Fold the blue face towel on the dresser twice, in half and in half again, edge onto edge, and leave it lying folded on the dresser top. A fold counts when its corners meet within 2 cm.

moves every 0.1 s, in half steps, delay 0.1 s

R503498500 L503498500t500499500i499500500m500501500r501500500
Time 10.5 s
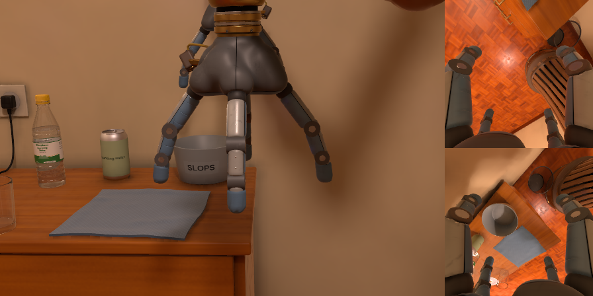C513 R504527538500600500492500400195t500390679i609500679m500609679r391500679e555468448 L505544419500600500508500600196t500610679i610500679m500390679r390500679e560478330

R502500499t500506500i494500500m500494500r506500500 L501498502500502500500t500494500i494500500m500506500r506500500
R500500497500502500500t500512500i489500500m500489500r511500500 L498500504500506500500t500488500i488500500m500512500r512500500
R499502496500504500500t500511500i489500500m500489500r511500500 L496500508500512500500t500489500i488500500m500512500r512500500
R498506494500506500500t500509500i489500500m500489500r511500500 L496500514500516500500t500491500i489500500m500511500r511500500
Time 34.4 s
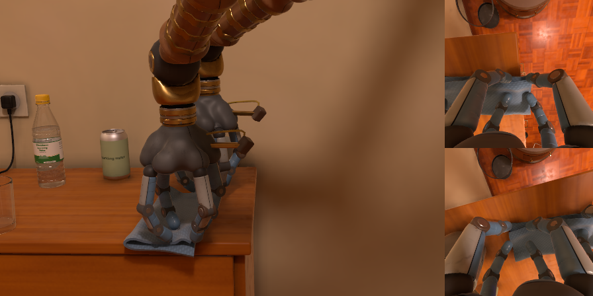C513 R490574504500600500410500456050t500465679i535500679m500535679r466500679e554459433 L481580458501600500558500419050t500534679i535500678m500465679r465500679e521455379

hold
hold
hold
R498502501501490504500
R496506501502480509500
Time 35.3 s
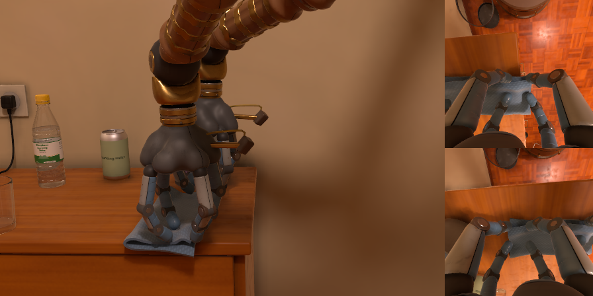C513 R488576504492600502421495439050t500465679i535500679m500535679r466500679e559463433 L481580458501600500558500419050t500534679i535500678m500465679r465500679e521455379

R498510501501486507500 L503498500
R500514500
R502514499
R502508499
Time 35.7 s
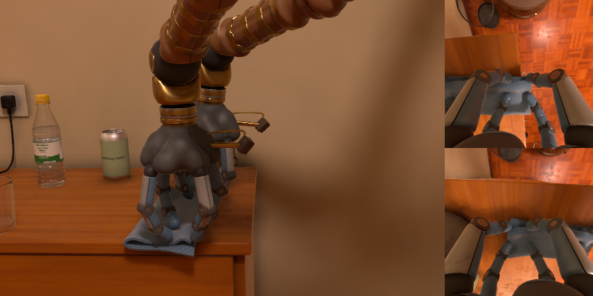C513 R487579504488599501427492432050t500465679i535500679m500535679r466500679e562466435 L481580458501600500558500419050t500534679i535500678m500465679r465500679e521455379

R503502500
R503500500
Rt500503500i498500500m500498500r502500500
Rt500505500i496500500m500495500r504500500
Rt500505500i496500500
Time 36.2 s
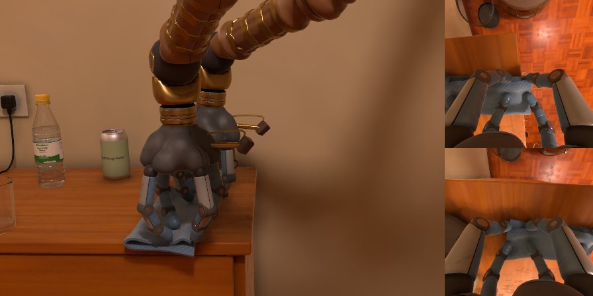C513 R487580505488599501427492433049t500466679i535500679m500535679r466500679e562466435 L481580458501600500558500419050t500534679i535500678m500465679r465500679e521455379

R502498499t500505500i496500500m500495500r504500500
Rt500505500i495500500m500495500r504500500
Rt500505500m500495500r504500500
Rt500505500i495500500m500495500r505500500
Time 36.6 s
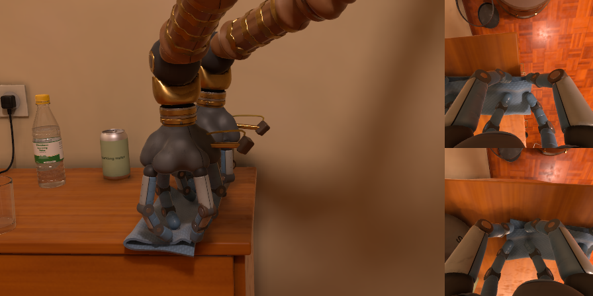C513 R487580504488599501427492433036t500473679i529500679m500529679r471500679e562466435 L481580458501600500558500419050t500534679i535500678m500465679r465500679e521455379

Rt500505500i495500500m500495500r505500500
Rt500505500i495500500m500495500r505500500
Rt500505500i495500500m500495500r505500500
Rt500505500i495500500m500495500r505500500
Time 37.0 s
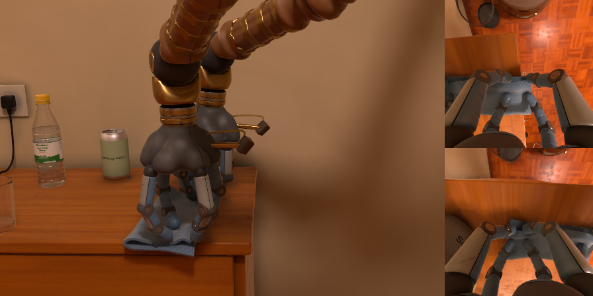C513 R487580504488599501427492433025t500479679i524500679m500524679r476500679e562466435 L481580458501600500558500419050t500534679i535500678m500465679r465500679e521455379

Rt500505500i495500500m500495500r505500500
Rt500505500i495500500m500494500r505500500
Rt500506500i494500500m500494500r506500500
Rt500506500i494500500m500494500r506500500
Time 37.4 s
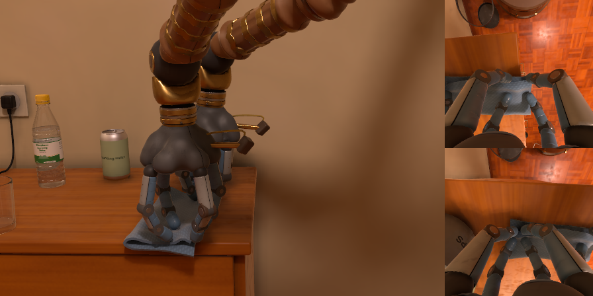C513 R487580504488599501427492433014t500485679i519500679m500519680r481500679e562466435 L481580458501600500558500419050t500534679i535500678m500465679r465500679e521455379

Rt500506499i494500499m500493499r506500499
Rt500507499i493500499m500492499r507500499
Rt500508498i492500498m500491498r508499498
Rt500502498i493501499m500496498r509499498
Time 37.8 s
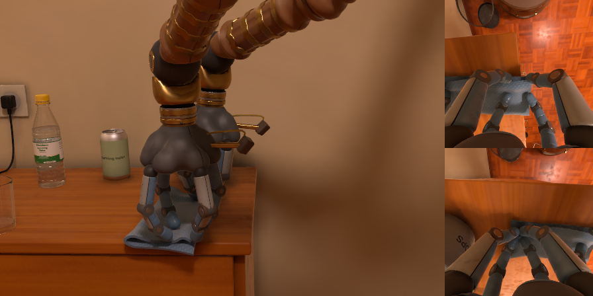C513 R487580504488599501427492433006t500489681i514499680m500515681r484501681e562466435 L481580458501600500558500419050t500534679i535500678m500465679r465500679e521455379

Ri492501499r505499498
Ri491501500
Ri490501499r504500497
Rt500505497i489500495m500491495r510500495
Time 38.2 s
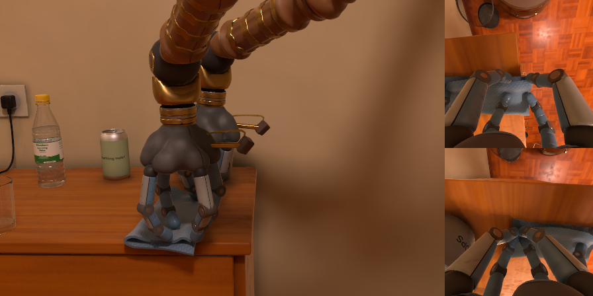C513 R487580504488599501427492433007t500488680i511500682m500514681r486500681e562466435 L481580458501600500558500419050t500534679i535500678m500465679r465500679e521455379

Rt500511494i483500488m500483491r518500491
Rt500516491i476500481m500477486r525500485
Rt500516490i474500480m500477485r526501483
Rt500515491
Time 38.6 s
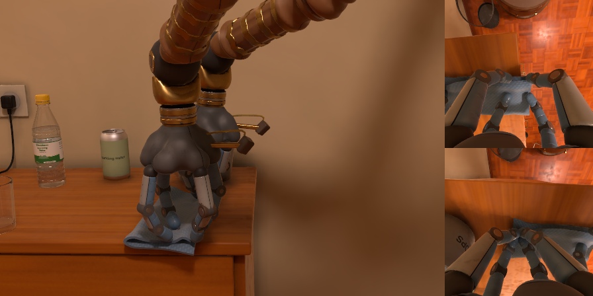C513 R487580504488599501427492433000t500491678i510501681m499509678r489499680e562466435 L481580458501600500558500419050t500534679i535500678m500465679r465500679e521455379

R500498500i474499482
hold
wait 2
R500498500
hold
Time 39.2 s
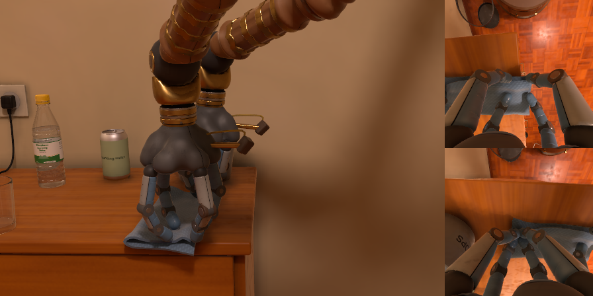C513 R487580505488599501427492433000t500491678i510501681m499508678r489499680e562466435 L481580458501600500558500419050t500534679i535500678m500465679r465500679e521455379

hold
R502498499
hold
R499498498
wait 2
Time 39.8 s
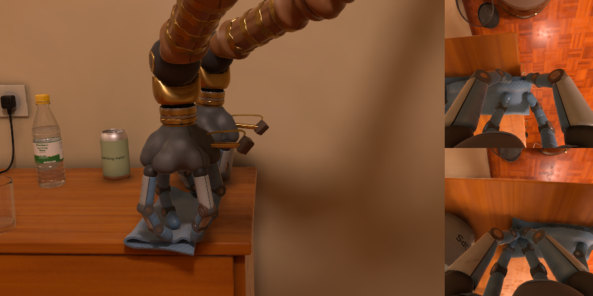C513 R486580505488599501427492433000t500491678i510501681m499508678r489499680e561466436 L481580458501600500558500419050t500534679i535500678m500465679r465500679e521455379

hold
R500498500
hold
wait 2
R504492499
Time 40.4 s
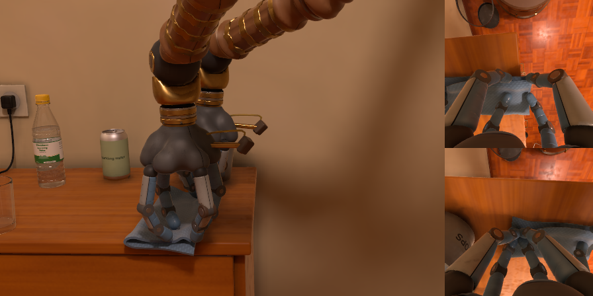C513 R486580505488599501427492433000t500491678i510501681m499508678r489499680e561466436 L481580458501600500558500419050t500534679i535500678m500465679r465500679e521455379

R504486499
R506484498
R509484498
R510486500
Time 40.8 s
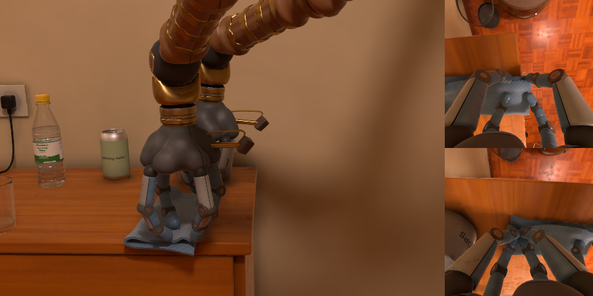C513 R487577504488599501427492433000t500491678i510501681m499508678r489499680e562466434 L481580458501600500558500419050t500534679i535500678m500465679r465500679e521455379

R510488500
R507492499
hold
hold
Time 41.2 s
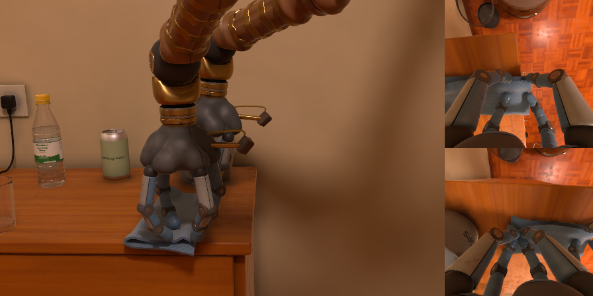C513 R488575504488599501427492433000t500491678i510501681m499508678r489499680e563466433 L481580458501600500558500419050t500534679i535500678m500465679r465500679e521455379

Rt500509495i482498489m500488493r517500490
Rt500502498i492498495m500497498r507500496
R499498498500502500500t500498499i496498496m500501499r503499497
R492498499500504497500t500485501i512498499m500515501r488499499
R483498498499506496500t500472501i529498499m500530501r472499499e466486512
R476496499499508493500t500469501i530498501m500534501r472500499
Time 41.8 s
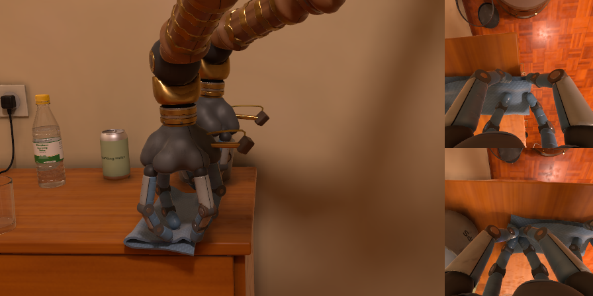C513 R487575504489599501425493434013t500482679i515499679m499515678r484498679e562465433 L481580458501600500558500419050t500534679i535500678m500465679r465500679e521455379

R472494500499508493500t500477499i527500499r475500500
R470494501499508493500t500489499i514500499
R472496500499508493500r493501500
R473496499499510493500i502501500m501501500r498501500
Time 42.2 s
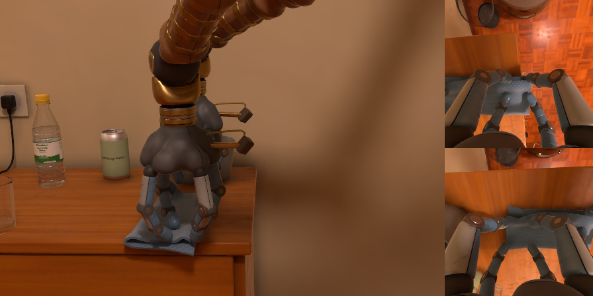C513 R479575504496600501420497440071t500454679i545498679m499545679r455498679e552461438 L481580458501600500558500419050t500534679i535500678m500465679r465500679e521455379

R476494499501508494500
R479494499499506496500t500501500
R487496500r501501500
R496498501500502500500
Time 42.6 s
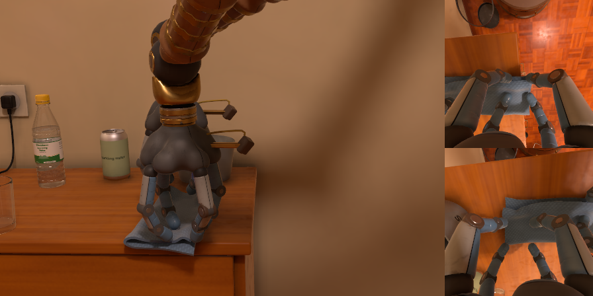C513 R475574505500600500417500444071t500455679i545499679m500545679r455499679e547459442 L481580458501600500558500419050t500534679i535500678m500465679r465500679e521455379

R503502497
R509506498
R510508497
R510506497e495498504
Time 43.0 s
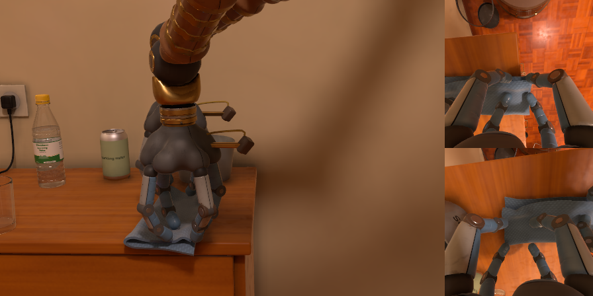C513 R475576504500600500417500444070t500455678i545499679m500545679r455500679e547460442 L481580458501600500558500419050t500534679i535500678m500465679r465500679e521455379

R510504497
R510504497
R512504498
R510504497
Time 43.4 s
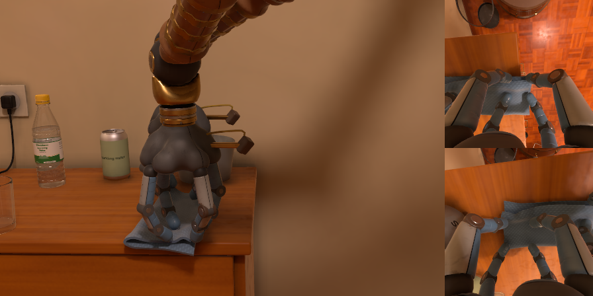C513 R477577504500600500417500444070t500455678i545499679m500545679r455500679e548460441 L481580458501600500558500419050t500534679i535500678m500465679r465500679e521455379

R510504497
R510504497
R510504497
R510504497
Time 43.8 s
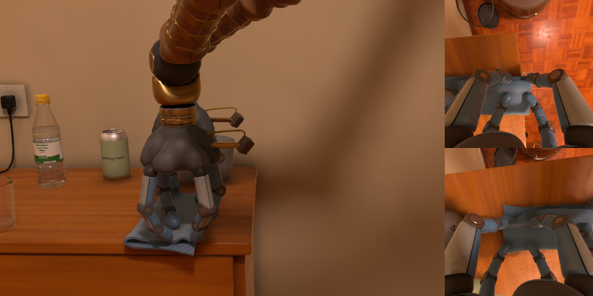C513 R479578503500600500417500444070t500455678i545499679m500545679r455500679e549460441 L481580458501600500558500419050t500534679i535500678m500465679r465500679e521455379

R510504497
R510504497
R509502498
hold
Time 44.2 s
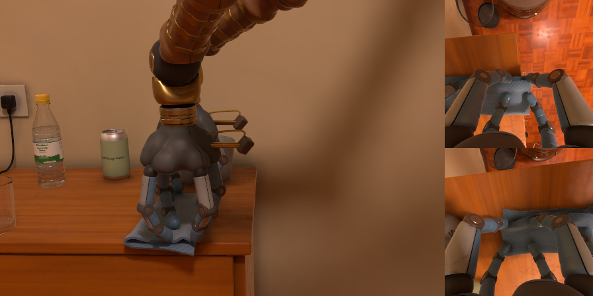C513 R481579503500600500417500444070t500455678i545499679m500545679r455500679e550461440 L481580458501600500558500419050t500534679i535500678m500465679r465500679e521455379

hold
hold
R504488502500508500500t500505500i495501500m500495500r505500500
R508478504500516500500t500510500i489501500m500489500r511500500
R508482504500524500500t500511500i488500500m500489500r512500500
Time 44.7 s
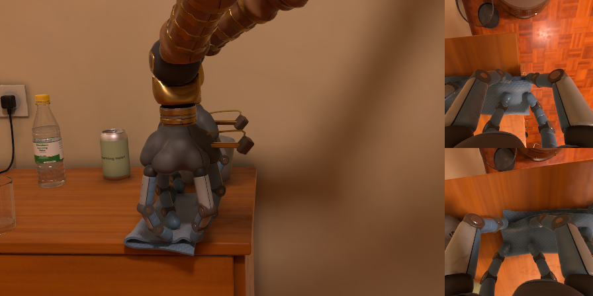C513 R481579503500600500416500446069t500456678i545500679m500545679r456500679e551461440 L481580458501600500558500419050t500534679i535500678m500465679r465500679e521455379

R506492501500528500500t500511500i488500500m500488500r512500500
R506496501500530500500t500502500i496500499m500497499r504500499e479484499
R508498504500532500500t500507498i489500496m500489496r510500496
R507496502500532500500t500503500i497500500m500497500r502500500
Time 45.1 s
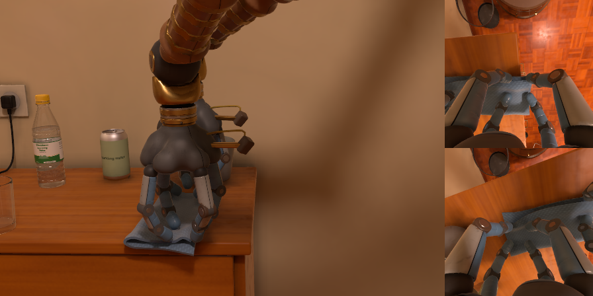C513 R482576504500600500407500464044t500469679i532500679m500532679r469500679e549458437 L481580458501600500558500419050t500534679i535500678m500465679r465500679e521455379

R508496504500532497500t500504498i494500498m500494498r506500498
R508496504499532498500t500499501i502500502m500503502r497500502
R507496502500532500500t500501500i499500500m500499500r501500500
R507496502500532500500t500506498i491500497m500492497r508500497e483484501
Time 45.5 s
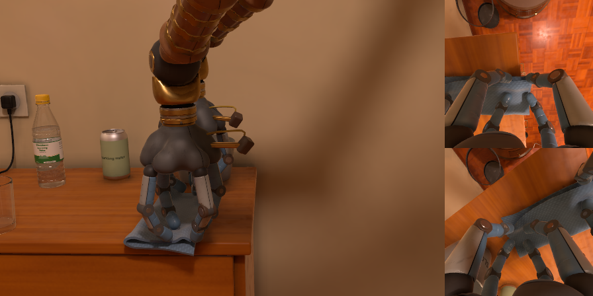C513 R483576504500600500401500488036t500472677i527500677m500527677r473500677e546455437 L481580458501600500558500419050t500534679i535500678m500465679r465500679e521455379

R507498502500528500500t500499500i499500500m501500500r501500500
R504506502500518500500t500504498i493500497m500493497r507500497
R503512500t500496503i506500503m500505503r494500503
R503514500t500498502
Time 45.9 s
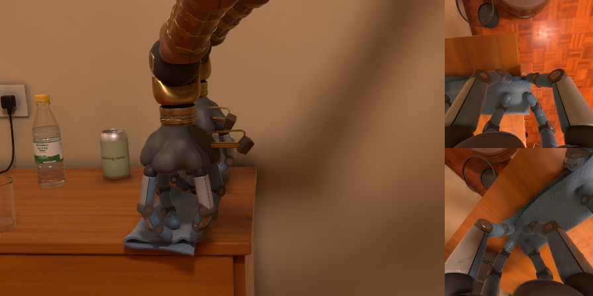C513 R484576505500600500400500508032t500473677i523500677m500525676r476500676e544453437 L481580458501600500558500419050t500534679i535500678m500465679r465500679e521455379

R502512499
R502508499i503500501
Rt500503500i497500500m500498500r502500500
R506500501t500505500i495500500m500495500r505500500
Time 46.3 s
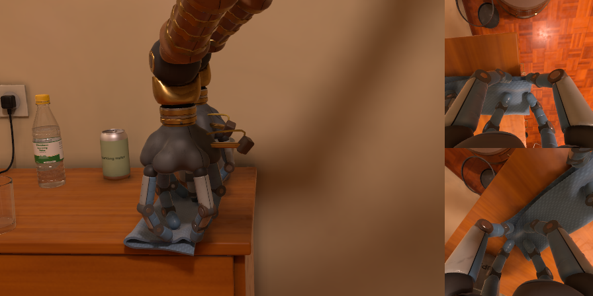C513 R484579505500600500400500509037t500472679i528500679m500528679r472500679e544455438 L481580458501600500558500419050t500534679i535500678m500465679r465500679e521455379

R507500499t500505500
R509498498t500505500i494500500m500495500r505500500
R509498498t500505500i494500500m500495500r505500500
R507498499t500505500i494500500m500495500r505500500
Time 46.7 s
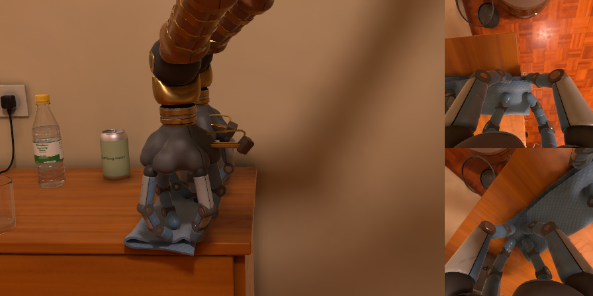C513 R485580505500600500400500509025t500478679i522500679m500523679r477500679e545455438 L481580458501600500558500419050t500534679i535500678m500465679r465500679e521455379

R507498499t500505500i494500500m500495500r505500500
R507498499t500505500i494500500m500495500r506500500
R509498498t500505500i494500500m500495500r506500500
R509498498t500505500i493500500m500494500r506500500
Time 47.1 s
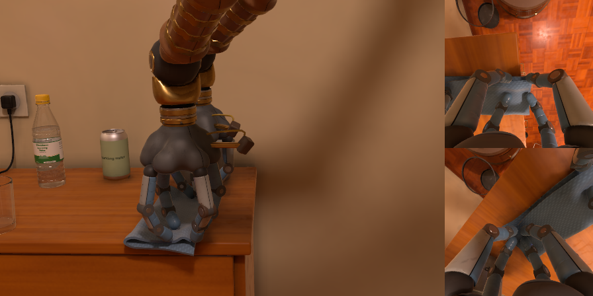C513 R486580505500600500400500509014t500484679i516500680m500517679r483500679e546455437 L481580458501600500558500419050t500534679i535500678m500465679r465500679e521455379

R507500499t500505499i493500499m500494499r506500499
R508500501t500505500i493500499m500494500r506500500
R508498501t500506499i491500500m500494499r506500499
Rm500493499r507500499
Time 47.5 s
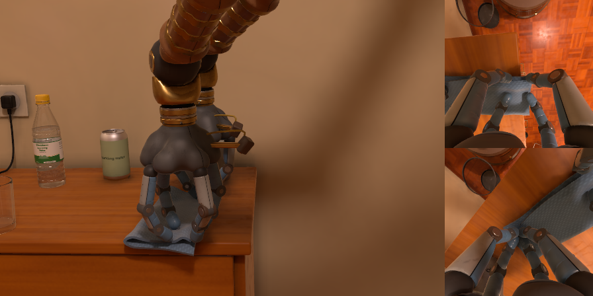C513 R488580505500600500400500509005t500488680i511500681m500513680r488500680e546455436 L481580458501600500558500419050t500534679i535500678m500465679r465500679e521455379

Rt500507499i491499498m500491500r509500500
Rt500508499m501490500r510500500
Rt500510499m501489498r510500498
Rt500511495i486500494m500485494r514500494
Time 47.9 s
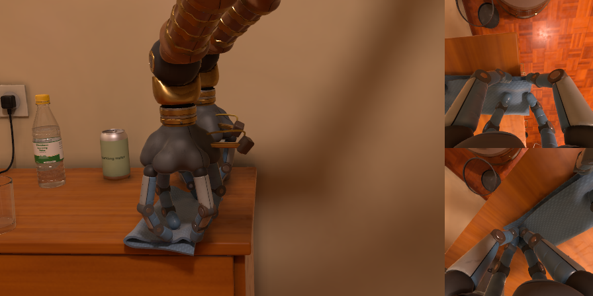C513 R488579505500600500400500509003t500489683i510500684m500512684r489500684e546455436 L481580458501600500558500419050t500534679i535500678m500465679r465500679e521455379

Rt500516490i476500488m500475488r524500488
R503500497t500522485i467500481m500467481r533500481
R506500498t500523485i466500480m500465480r533500480
R510500497
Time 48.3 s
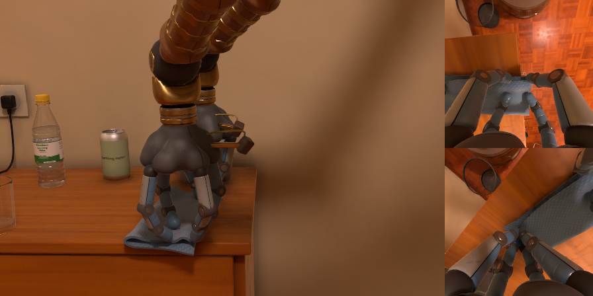C513 R488580504500600500400500509001t500490682i509500683m500510684r491500683e547455436 L481580458501600500558500419050t500534679i535500678m500465679r465500679e521455379

R512500496e497496500
R510498497
R510498497
R512500496
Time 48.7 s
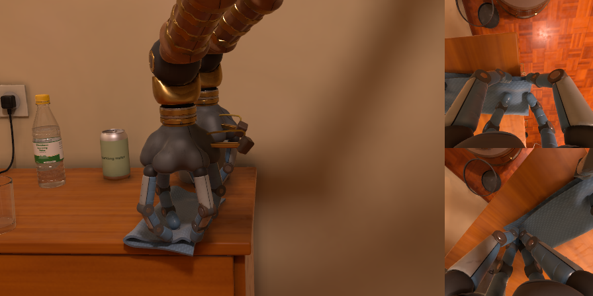C513 R490579504500600500400500509000t500490682i509500683m500510684r491500683e547455434 L481580458501600500558500419050t500534679i535500678m500465679r465500679e521455379

R510500497
R509500495
hold
R504498499
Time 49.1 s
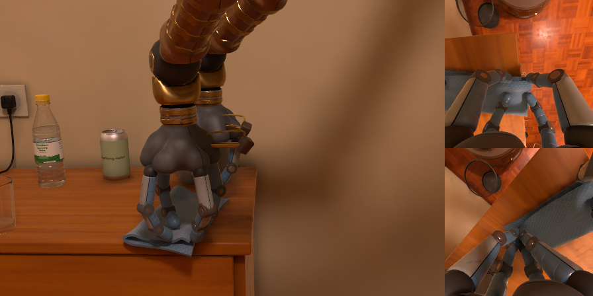C513 R492580503500600500400500509000t500490682i509500683m500510684r491500683e548455433 L481580458501600500558500419050t500534679i535500678m500465679r465500679e521455379

hold
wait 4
R501500502
hold
R503500500
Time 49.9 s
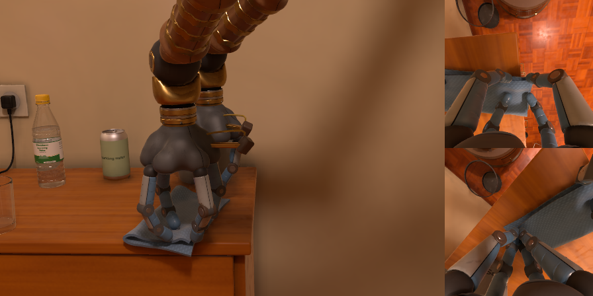C513 R492580503500600500400500509000t500490682i509500683m500510684r491500683e548455434 L481580458501600500558500419050t500534679i535500678m500465679r465500679e521455379

hold
hold
R502490499
R498480501
R489472506
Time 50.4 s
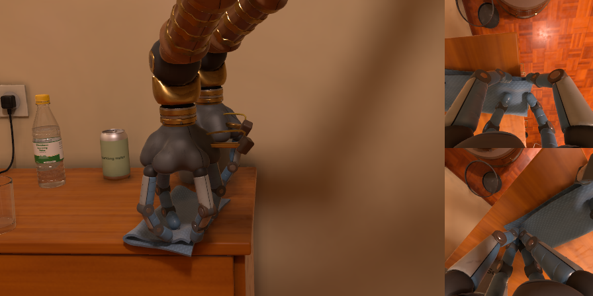C513 R492578503500600500400500509000t500490682i509500683m500510684r491500683e548455433 L481580458501600500558500419050t500534679i535500678m500465679r465500679e521455379

R478470511
R463474518
R449484523e459488538
R444494530t500504497i495500497m500495497r505500497e455492552
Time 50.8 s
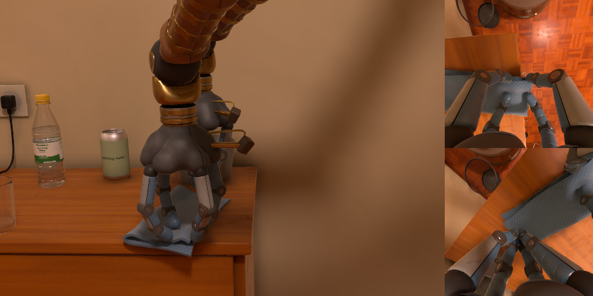C513 R485573506500600500400500508000t500490682i509500683m500510684r491500683e545453435 L481580458501600500558500419050t500534679i535500678m500465679r465500679e521455379

R446500531i497500496m500496496r504500496e461496557
R464504522t500505497m500496495r504501495
R484508508t500506496i494500494m500493494r506500494
R497510500
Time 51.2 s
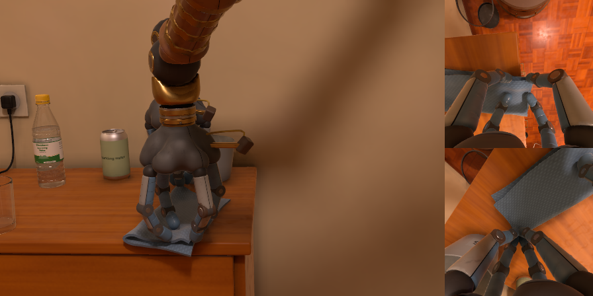C513 R475574512501600500400501509003t500490681i511501682m500512682r489501682e537452446 L481580458501600500558500419050t500534679i535500678m500465679r465500679e521455379

R503508497t500506497i493500496m500491495r508499496
R504508499t500508497i490499496m500488495r511499496
R504508499t500515494i477499492m500477492r523499492
R504508499t500520489i469499485m500468485r531499485
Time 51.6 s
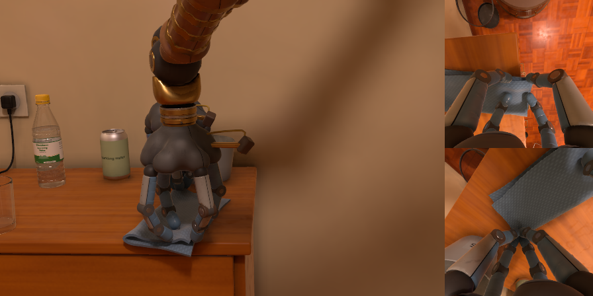C513 R475576512500600500400500509002t500490681i510501683m500512683r489501683e538453447 L481580458501600500558500419050t500534679i535500678m500465679r465500679e521455379

R504508499t500522487i466499481m500465481r534499481
R506508498i466499480m500465480
R506508498
R506508498
